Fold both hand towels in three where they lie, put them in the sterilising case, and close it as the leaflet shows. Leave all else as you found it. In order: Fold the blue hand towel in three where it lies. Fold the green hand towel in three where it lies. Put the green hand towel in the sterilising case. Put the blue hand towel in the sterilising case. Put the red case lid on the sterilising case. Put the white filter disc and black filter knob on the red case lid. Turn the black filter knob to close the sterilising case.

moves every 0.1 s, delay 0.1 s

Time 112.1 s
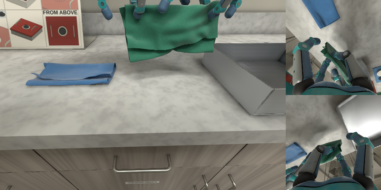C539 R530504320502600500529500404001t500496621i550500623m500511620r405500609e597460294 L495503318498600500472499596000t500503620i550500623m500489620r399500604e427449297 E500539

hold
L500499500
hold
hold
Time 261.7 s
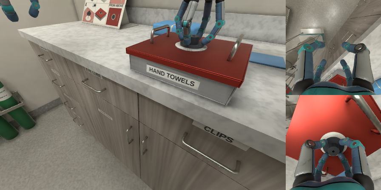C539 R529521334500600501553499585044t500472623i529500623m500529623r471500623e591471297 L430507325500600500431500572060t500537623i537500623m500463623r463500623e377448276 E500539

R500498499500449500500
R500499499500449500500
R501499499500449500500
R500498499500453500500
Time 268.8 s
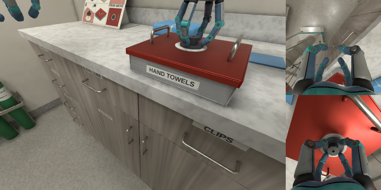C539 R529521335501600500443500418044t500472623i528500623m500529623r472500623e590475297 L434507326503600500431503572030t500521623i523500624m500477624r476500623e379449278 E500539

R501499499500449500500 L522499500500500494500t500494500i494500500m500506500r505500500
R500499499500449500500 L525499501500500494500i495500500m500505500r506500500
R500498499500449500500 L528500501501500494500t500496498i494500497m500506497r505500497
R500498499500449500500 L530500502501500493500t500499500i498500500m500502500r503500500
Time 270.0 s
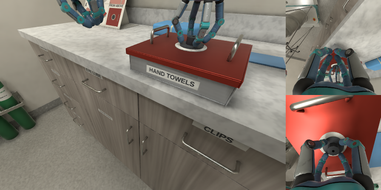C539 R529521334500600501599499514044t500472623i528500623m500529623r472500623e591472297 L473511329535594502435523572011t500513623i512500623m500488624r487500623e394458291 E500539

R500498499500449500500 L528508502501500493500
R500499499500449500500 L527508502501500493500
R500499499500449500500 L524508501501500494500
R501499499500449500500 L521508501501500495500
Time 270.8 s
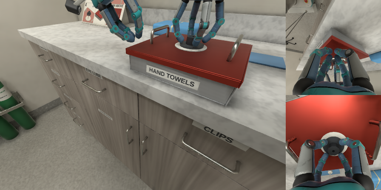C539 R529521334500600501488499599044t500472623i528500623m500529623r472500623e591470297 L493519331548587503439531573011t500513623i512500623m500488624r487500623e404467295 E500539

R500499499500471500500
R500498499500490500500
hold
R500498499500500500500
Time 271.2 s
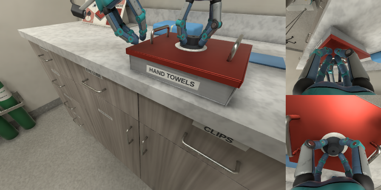C539 R529521334500600500454500589044t500472623i528500623m500529623r472500623e591470297 L494519331550587503440532573011t500513623i512500623m500488624r487500623e404467296 E500539

hold
L500499499
R500499499 L502502498
R500500499 L503506498
L502506498
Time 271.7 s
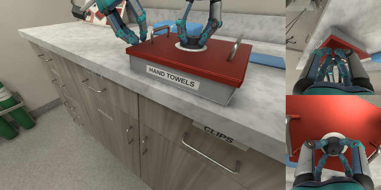C539 R529521334500600500454500589044t500472623i528500623m500529623r472500623e591470297 L494521331550587503440532573011t500513623i512500623m500488624r487500623e405468296 E500539

R500500499 L501505499
L500504499
L499503499
R500499499 Li501500500
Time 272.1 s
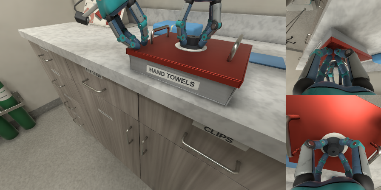C539 R529521334500600500454500589044t500472623i528500623m500529623r472500623e591470297 L494523331550587503440532573010t500511623i511500623m500488624r487500623e405469296 E500539

Lt500502501
Lt500503501
Li502500501
Rt500504500i496500500m500496500r503500501 Lt500504501i503500501
Rt500505500i495500500m500495500r504500501
Rt500505500i495500500 Lt500504502
Rt500505500i495500500m500495500r506500500 Lt500505502
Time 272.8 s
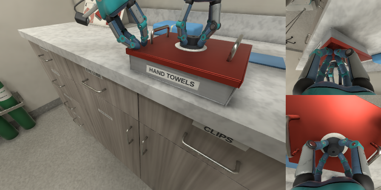C539 R529521334500600500454500589036t500476623i525500623m500525623r474500624e591470297 L495523331550587503440532573010t500511622i511500622m500488624r487500623e405469296 E500539

Rt500505500i495500500m500495500r506500500 Li504500502
Rt500505500i495500500m500495500r506500500 L499502498
Rt500505500i495500500m500495500r506500500
Rt500501500i495500500m500495500r506500500 Lt500505503i504500502
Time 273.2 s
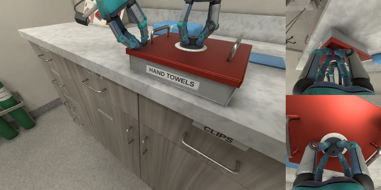C539 R529521334500600500454500589026t500481624i520500624m500521624r480500624e591470297 L495523331550586503440532573011t500512622i512500622m500488624r487500623e405469296 E500539

Rt500504498i494500497m500494497r507500497
Rt500512493i483500491m500483491r518500490
Rt500519489i474500484m500474484r527500483 Lt500506503i505500502
Rt500520488i472500482m500472482r529500481
Rt500519489m500473483r528500482
Ri473500483
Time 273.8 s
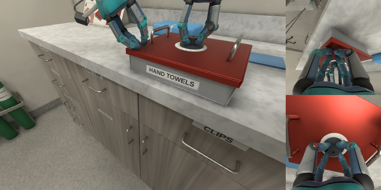C539 R529522334500600500454500589023t500483622i518500622m500519622r482500623e591471297 L495522331550586503440532573011t500512623i512500623m500488624r487500623e405469296 E500539

Lt500507503
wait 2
R500498499500520500500 Li505500503
R500498499500540500500
R500498499500547500500e500505500 Lt500508503
R500498499500547500500 Le500498500
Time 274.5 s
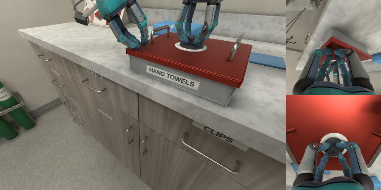C539 R529521334500600500499500600023t500483622i518500622m500519622r482500623e591471297 L495522331550586503440532573011t500512623i512500623m500488624r487500623e405469296 E500539

R500497500500547500500
R500498500501547500500 Li506500502
R500498499501548500500
R501497499500548500500
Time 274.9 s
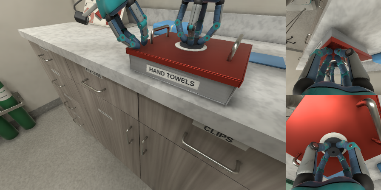C539 R529522334500600501565499576023t500483622i518500622m500519622r482500623e591472297 L495522331550586503440532573011t500512623i512500623m500488624r487500623e405468296 E500539

R501497500500547500500 Li506500502
R500498500500547500500
R501497500500548500500 Li506500502
R501497500501548500500
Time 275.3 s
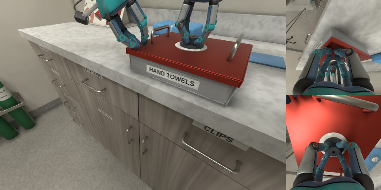C539 R529522334501600500599499514023t500482622i518500622m500519622r482500623e591472297 L495522331550586503440532573011t500512623i512500623m500488624r487500623e405468296 E500539

R501497499501547500500 Lt500508503
R501497499500544500500
R501497500500528500500
hold
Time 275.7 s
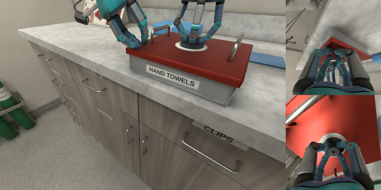C539 R529522334501600500590499457023t500482622i518500622m500519622r482500623e591473297 L495522331550586503440532573011t500512623i513500623m500488624r487500623e405468296 E500539

hold
R500497499500500500500
hold
R501497499500502500500
R501497499500516500500 Li506500503
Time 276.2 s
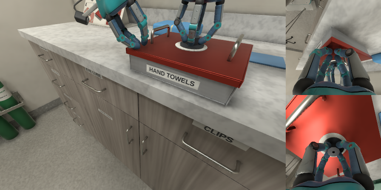C539 R529522334501600500589500454023t500482622i518500622m500519622r482500623e591473297 L495522331550586503440532573011t500512623i513500623m500488624r487500623e405468296 E500539

R501497499500532500500
R500498499501539500500e500505500
R500498499501539500500 L499503499
R500497499500536500500
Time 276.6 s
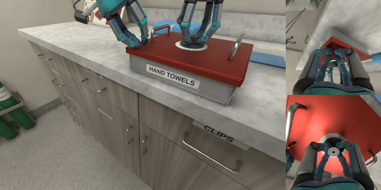C539 R529521335501600501554500416023t500482622i518500622m500519622r482500623e591474297 L495521331550586503440532573012t500513623i513500623m500488624r487500623e405467296 E500539

R500497499500534500500
R500497499500533500500
R500497499500533500500
R500497499500530500500 Li506500502
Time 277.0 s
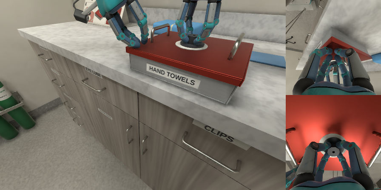C539 R529521335501600500506500400023t500482622i518500622m500519622r482500623e591474297 L495521331550587503440532573012t500513623i513500623m500488624r487500623e405467296 E500539

R500498499500527500500
R500498499500524500500
R500497499500521500500 Lt500507503
R500497499500517500500
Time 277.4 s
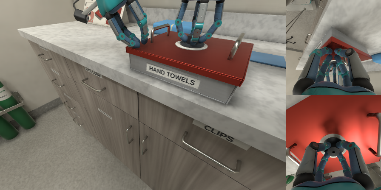C539 R529521335501600500469500405023t500482622i518500622m500519622r482500623e590475297 L495521331550587503440532573012t500513623i513500623m500488624r487500623e405467296 E500539

R500498499500513500500
R500498499500508500500 Lt500506503
hold
hold
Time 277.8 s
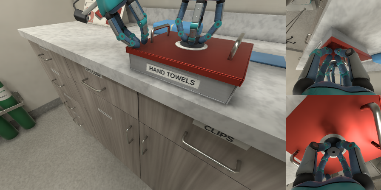C539 R529521335500600500457500410023t500482622i518500622m500519622r482500623e590475297 L495521331550587503440532573012t500513623i513500623m500488624r487500623e405467296 E500539

R500497499500514500500
R499497499500528500500
R499497499500533500500
R500497499500533500500 Li505500502
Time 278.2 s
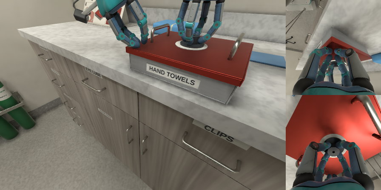C539 R529521335500600499430500428023t500482622i518500622m500519622r482500623e590475297 L494521331550587503440532573012t500513623i513500623m500488624r487500623e405467296 E500539

R500497499500530500500 Lt500506503
R499497499501528500500
R499497499501525500500
R500497499500522500500 Lt500505502
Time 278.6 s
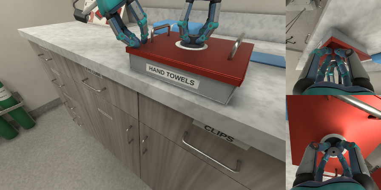C539 R529521334500600500406500465023t500482622i519500623m500519622r483500623e590476297 L494521331550587504440532573012t500513624i514500623m500488624r487500623e405467296 E500539

R500497500500519500500e499505499 Li504500502
R499497500500516500500
R499497500500510500500t500518490m501473484r526500483
R499498500500505500500m501473484 Li503500502
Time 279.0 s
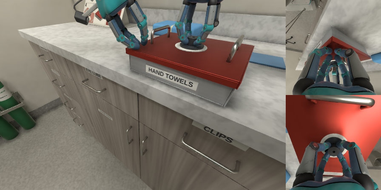C539 R529522334500600500402500481023t500482622i519500623m500519622r483500623e590478297 L494522331550587504440532573012t500513624i514500623m500488624r487500623e405468296 E500539

Rm501473484
Rm501474484
Rt500514493i478500488m501479489r521500488 Lt500504501i503500501
Rt500505498i492500497m500492497r508500497
Rt500499500i501500500m500501500r499500500
Rt500498500i502500500m500502500r498500500
R500498500t500497500i502500500m500503500r497500500
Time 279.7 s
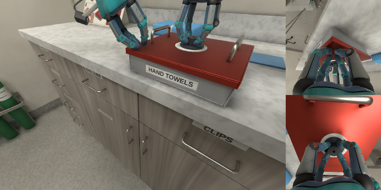C539 R529522335500600500402500483026t500480623i521500623m500520623r482500623e590478297 L495522331550587504440532573012t500513623i513500623m500488624r487500623e405468296 E500539

Rt500496500i503500500m500504500r496500500
Rt500488500i511500499m500512500r487500500
Ri511500499m500510500 Lt500503502
Ri508500500m500508500
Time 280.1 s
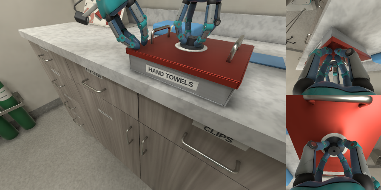C539 R529521335500600500401500483041t500473623i527500623m500527623r475500623e590478297 L495522331550587504440532573012t500513623i513500623m500488624r487500623e405468296 E500539

Rr495500500
hold
hold
R500494499 L499498498t500508501i507500501m500496499r496500499
R500488499 L499493498t500514501i514500501m500491500r491500500
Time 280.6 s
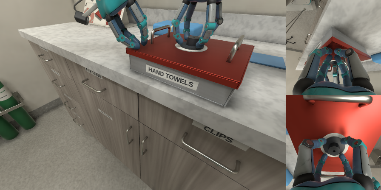C539 R529521335500600499401500483051t500467623i533500623m500532623r468500623e590478297 L494522331550587504440532573012t500513623i513500623m500488623r487500623e405468296 E500539

R500480499 L496486499t500515501i514500501m500491500
R501474497e502481501 L492480498t500507499i506500499
R503470493e507474499 L485479497500500503500t500499499i500500499
R506468489e511471497 L480478497500500505500t500495499i497500499
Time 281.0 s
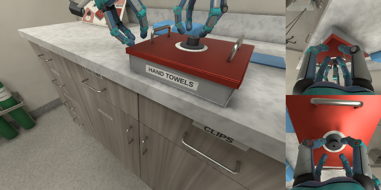C539 R530511333500600500401500484051t500467623i533500623m500532623r467500623e591470297 L491516331548588503439531573033t500526623i524500623m500479623r479500623e402463295 E500539

R511471481500497500500e517473494 L475479497500500506500e494491498
R515474475500496500500e522475490 L471482496500500506500i498500500e484487492
R514481475500496500500e522478489 L474487496500500504500e484486491
R512488478500497500500e518486490 L479491497500500503500
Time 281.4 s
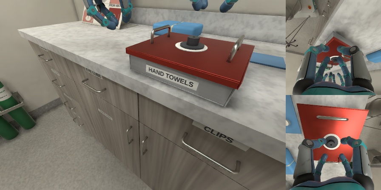C539 R535501326500600500402500480051t500467623i533500623m500532623r467500623e600458293 L480508330542591503437526573030t500522623i522500623m500478623r478500623e395457291 E500539

R512491481499497500500 L482494498499500503500
R512491480499497500500 L481494498499500504500
R516490472500496500500 L475493497500500505500
R520489464500495500500 L468493496500500505500
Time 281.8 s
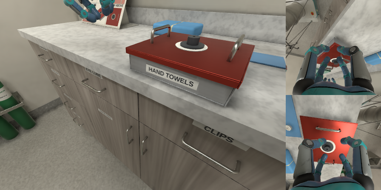C539 R540497316500600500403500475051t500467623i533500623m500532623r467500623e608456288 L471506329537593502435524573030t500522623i522500623m500478623r478500623e390454288 E500539

R522491461500495500500 L466494495500500506500
R522494463500495500500 L468496496499500506500
R520497466499494500500 L471497498499500506500
R518497469499494500500 L475498499499500506500
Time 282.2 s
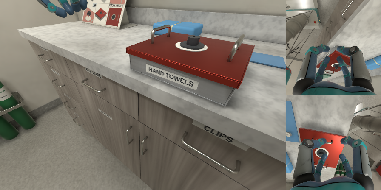C539 R550494301500600501406500467051t500467623i533500623m500532623r467500623e619454279 L457504328529596502433519572030t500522623i522500623m500478623r478500623e383452283 E500539

R514498474499495500500 L481498499500500506500
R510499479500495500500 L486498499500500506500
R507499486 L492498498500500506500
R504498492 L496498499500500506500
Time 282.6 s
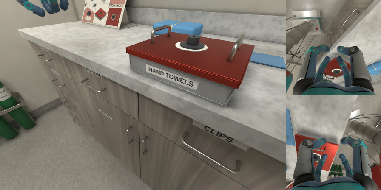C539 R555494290500600500408500460051t500467623i533500623m500532623r467500623e625453273 L449504327520598501432513572030t500522623i522500623m500478623r478500623e382451282 E500539

R502498496 L498498499500500504500
hold
hold
hold
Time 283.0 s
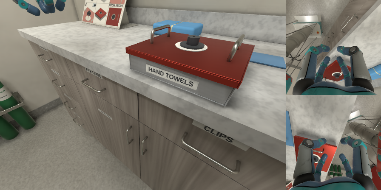C539 R556494289500600500408500460051t500467623i533500623m500532623r467500623e626453272 L448504327515599501431510572030t500522623i522500623m500478623r478500623e383450282 E500539

hold
hold
hold
hold
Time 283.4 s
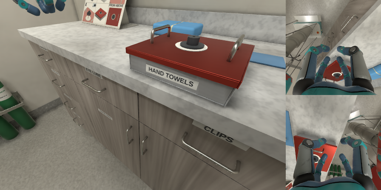C539 R556494289500600500408500460051t500467623i533500623m500532623r467500623e626453272 L448504327515599501431510572030t500522623i522500623m500478623r478500623e383450282 E500539

hold
hold
hold
hold
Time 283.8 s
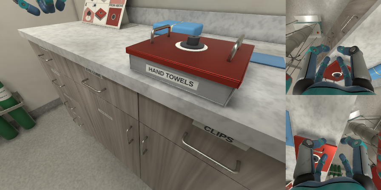C539 R556494289500600500408500460051t500467623i533500623m500532623r467500623e626453272 L448504327516599501431510572030t500522623i522500623m500478623r478500623e383450282 E500539

done
